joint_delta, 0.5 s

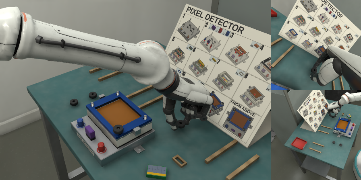R joints 23 9 107 -4 31 -14, 633 -211 32, 0 0 -100, 94 -34 0, 10, tips 22 43 177, 22 86 178, 9 63 94, -14 59 84, -30 57 76. Torso joints 355. Base. Camera 68 -517 611, 61 52 -59, 64 -77 -2

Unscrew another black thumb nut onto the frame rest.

R500502504502492502490t500504499i500495499m500500501r500500500l500500499 B500500500
